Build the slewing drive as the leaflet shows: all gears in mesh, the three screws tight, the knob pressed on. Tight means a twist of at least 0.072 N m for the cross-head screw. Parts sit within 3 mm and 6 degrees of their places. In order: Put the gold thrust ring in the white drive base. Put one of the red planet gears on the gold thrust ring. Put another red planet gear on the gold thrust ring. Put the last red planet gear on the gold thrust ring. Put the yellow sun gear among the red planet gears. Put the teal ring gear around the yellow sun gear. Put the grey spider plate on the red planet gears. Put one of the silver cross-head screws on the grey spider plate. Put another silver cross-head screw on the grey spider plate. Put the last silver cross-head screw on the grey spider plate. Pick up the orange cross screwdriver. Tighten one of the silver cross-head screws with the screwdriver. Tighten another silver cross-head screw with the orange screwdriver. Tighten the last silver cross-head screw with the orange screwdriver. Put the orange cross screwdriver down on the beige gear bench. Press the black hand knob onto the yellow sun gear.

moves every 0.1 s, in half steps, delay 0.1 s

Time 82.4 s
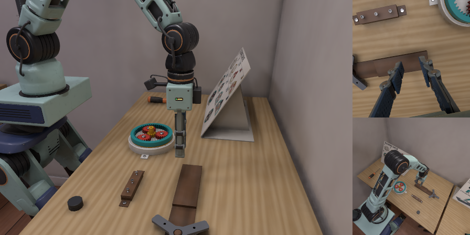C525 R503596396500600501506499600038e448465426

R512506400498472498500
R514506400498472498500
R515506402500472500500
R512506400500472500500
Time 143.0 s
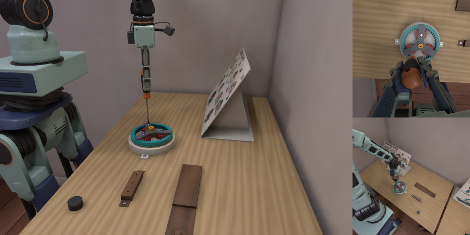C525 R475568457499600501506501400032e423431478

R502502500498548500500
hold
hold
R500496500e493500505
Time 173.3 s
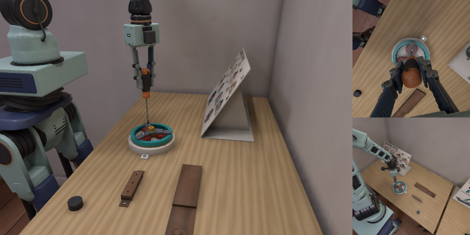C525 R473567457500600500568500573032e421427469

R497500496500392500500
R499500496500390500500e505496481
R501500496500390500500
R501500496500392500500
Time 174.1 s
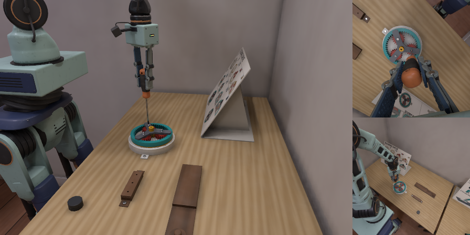C525 R475567455500600500421500561032e423425459

R504498499500390500500
R504498499500392500500e500500490
R502500502500392500500
R503500504500392500500
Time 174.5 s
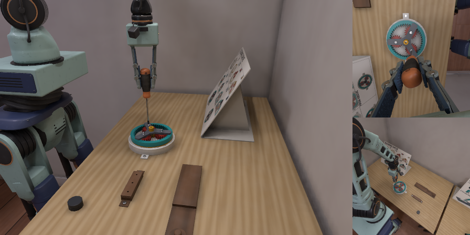C525 R476567456500600501401500483032e423425455

R500500502500390498500
R502500500502392500500
R501500504500398500500
R503500504500432500500
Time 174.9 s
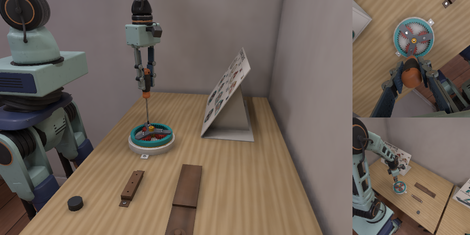C525 R476567457500600500446500416032e424425452

R500498502500468500500
R500498500
hold
R500500500500500500500
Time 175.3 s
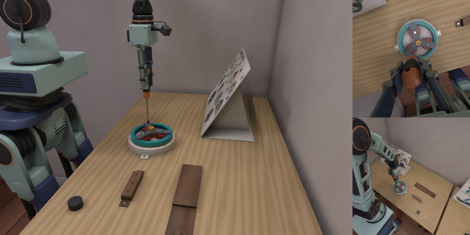C525 R476567457500600500477500403032e424425450

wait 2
R500504500
R500508500
R500510500
R500512500500506500500
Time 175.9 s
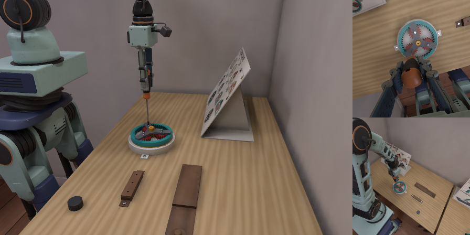C525 R476568457500600500477500403032e425426450

R498510498500544500500
R498510498500586500500e504504520
R496510499500604500500
R496510499500608500500
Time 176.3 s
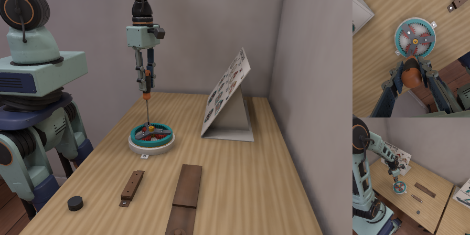C525 R476569457500600500438500421032e425426452

R498510498500610502500
R497510496502608502500
R494510499500608500500
R494510499500610500500e501504528
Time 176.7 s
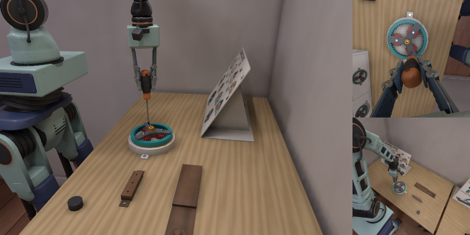C525 R476569456500600501400500491032e425426455

R496508501500608502500
R497508505498602502500
R499508504498568502500
R500508500500534502500
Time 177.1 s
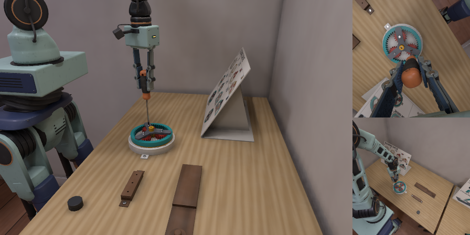C525 R475569456501600500421501562032e423426460

hold
R498508500500504500500
hold
hold
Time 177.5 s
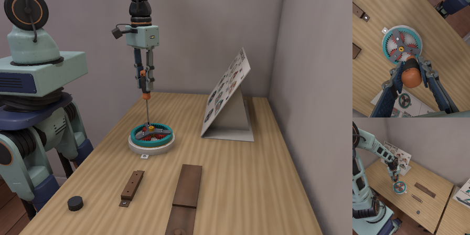C525 R475569455501600500427500569032e424426461

R500508500500540502500
R498508502500580502500
R496508503500596500500
R496508503500598500500e501506530
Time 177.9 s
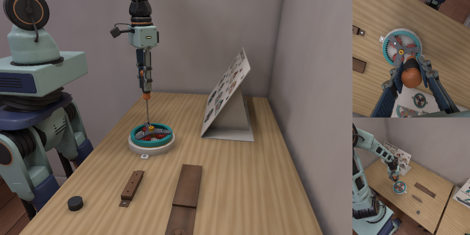C525 R474569455500600500458500591032e423426463

R497508505500598500500
R501508504500596502500
R501508504500596502500
R503508504500598502500
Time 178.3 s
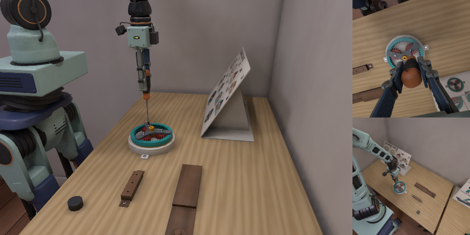C525 R474569456501600500529500596032e423427469

R499508504500598500500e503514540
R501508504500596500500
R501508504500596500500
R502508502500590502500
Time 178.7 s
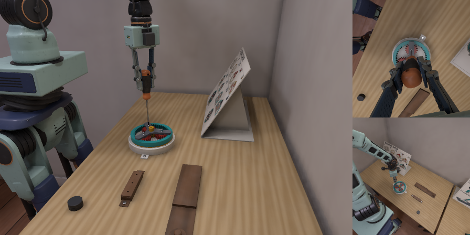C525 R473569457501600499585500552032e422429476

R500508502500564500500
R498508502500532500500
hold
R500508498502504502500
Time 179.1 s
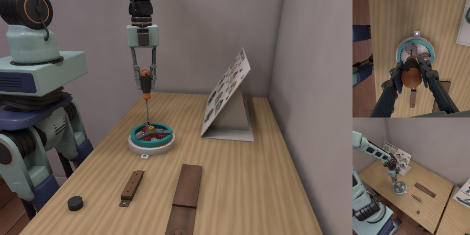C525 R473569458501600499599500516032e422431481

hold
R500508500
R498508502500506500500
R498508502500542500500e503516528
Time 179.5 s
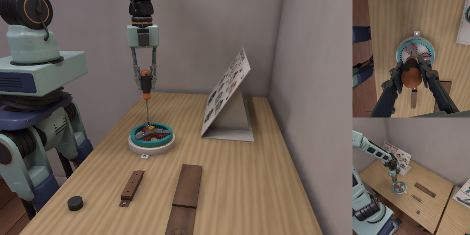C525 R474569457500600500599500514032e422431481

R504508501500580502500
R504508499500598502500
R500508500500602500500
R500508498500602500500
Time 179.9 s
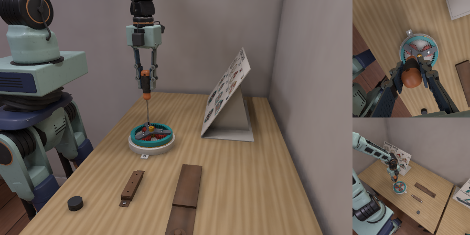C525 R474569458500600500591500458032e423435488

R504508499498602502500e504540556
R502508500498602502500
R498508500498602500500
R497508496500600500500e505544550
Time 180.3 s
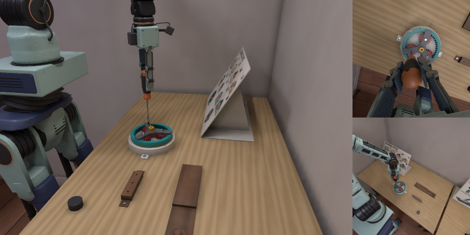C525 R475569458500600500536500407032e422442498

R500508498500594502500
R500508502498566502500
R498508502498532500500
R498508500500512500500
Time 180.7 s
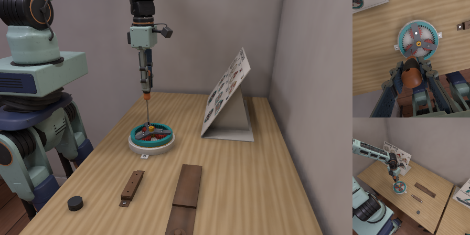C525 R476569457500600500480500402032e423449507

hold
hold
hold
R498502500
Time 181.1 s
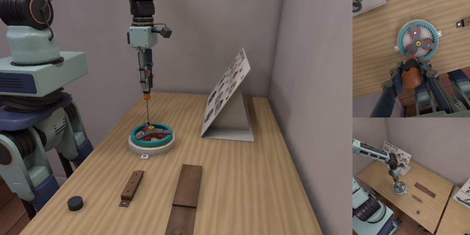C525 R476569457500600500477500403032e423450507

R498498500
R498494500
R500490502500492502500
R502494502500454502500
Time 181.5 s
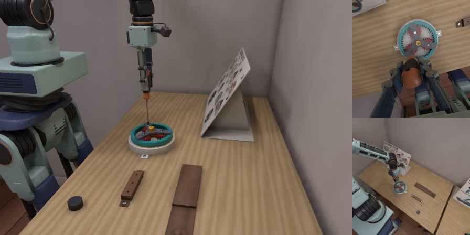C525 R475568457500600500478500403032e422449507

R500498502500414500500
R500500502502396500500
R501498504502390500500
R499498506500390498500e495462452
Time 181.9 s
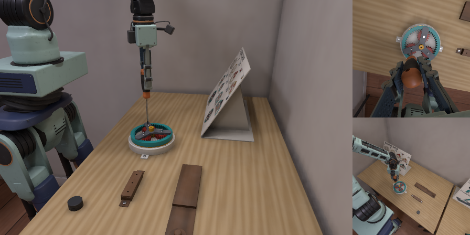C525 R475568458499600500540501409032e421443500

R495500505500390498500
R494500503500390500500
R496500501500392500500
R496500501500392500500
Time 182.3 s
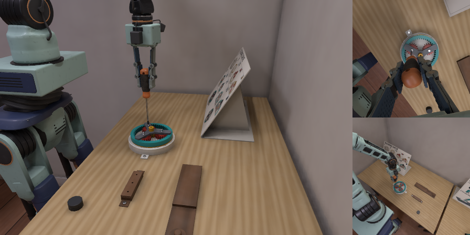C525 R474567458500600499595500469032e421435489

R494500501500392500500e502480453
R498498500500392502500
R496498499500392500500
R497500494502392500500
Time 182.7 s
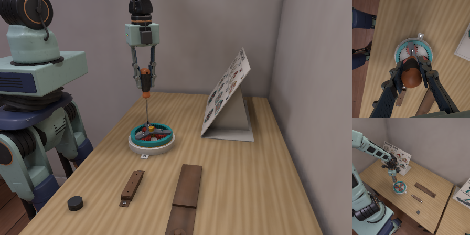C525 R473567458500600499587500549032e421430478

R497500492502394500500
R497500496500392500500e501494471
R499500496500390500500
R498500498498392500500
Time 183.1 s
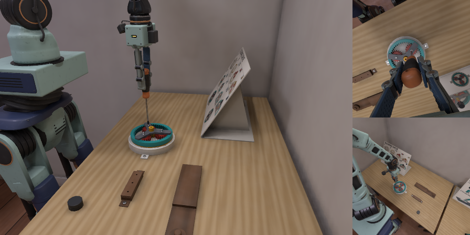C525 R473568456501600500522500597032e421427469

R501498496500392500500
R501500496500392500500
R503500495500392500500
R504500497500392500500
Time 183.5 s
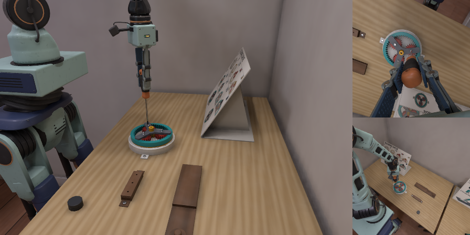C525 R474568455500600500444500583032e422426463

R504498499500392500500
R506500499500390500500e503500485
R506500499500390500500
R502500500500392500500
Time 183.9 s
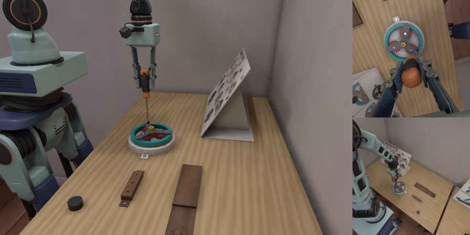C525 R475568456500600500401500514032e423426458

R504498499502392500500
R504500499502390500500
R505500503500390500500
R501500504500392498500e503498493
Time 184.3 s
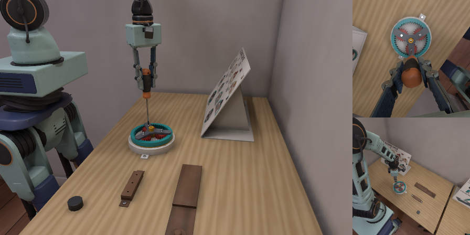C525 R476568456500600501423500436032e424426454

R501500504500400500500
R501500504500430500500
R500500502500468500500
R500498498502490500500
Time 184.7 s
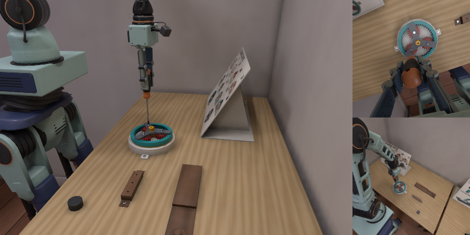C525 R476568457500600500474500403032e425425452

hold
R500500500500500500500
hold
hold
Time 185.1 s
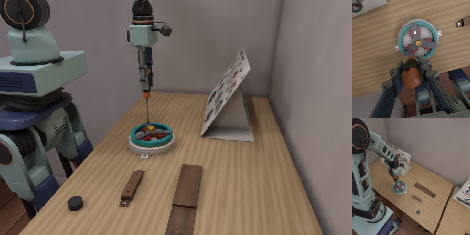C525 R476568457500600501477501403032e425425452

R500502498
R500506498
R500510498
R500512498500506500500
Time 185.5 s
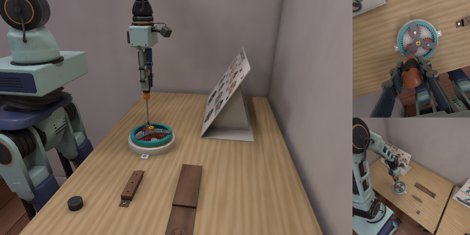C525 R476568457500600501477501403032e425425452

R498510498500544500500
R498510498498586500500
R500510498498606502500
R497510494500608502500
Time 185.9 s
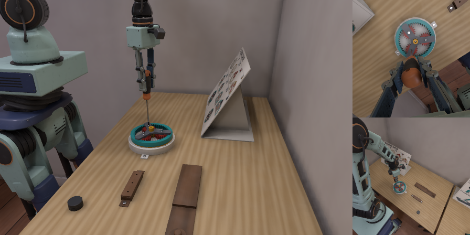C525 R476569457500600501439500421032e426426453

R493510497500610500500e498504525
R494510499498608500500
R496510503496608503500
R496510501498610502500
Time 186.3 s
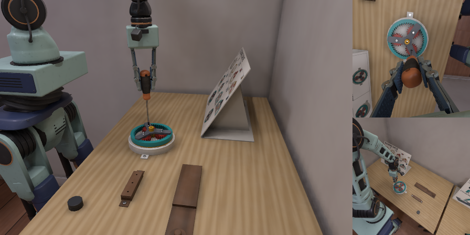C525 R476569455501600501400501491032e424426457

R492510501500610500500
R492510501500604500500
R498510502498570502500
R498510502498534502500
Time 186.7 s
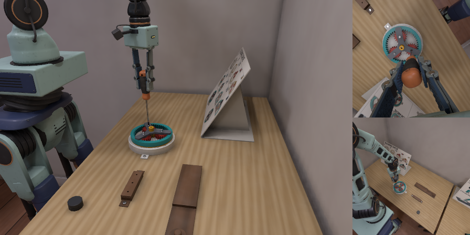C525 R474569455501600501421501562032e423426461

R500510500500514502500
hold
hold
R498510500
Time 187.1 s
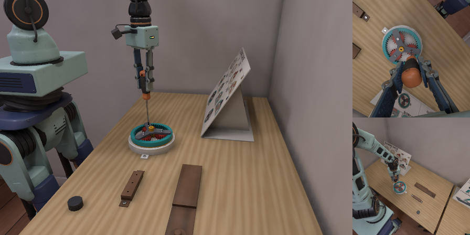C525 R475569455501600501427500568032e424426462

R496510503498508500500e504506513
R496510501500542500500
R498510502500578502500
R496510503500594502500
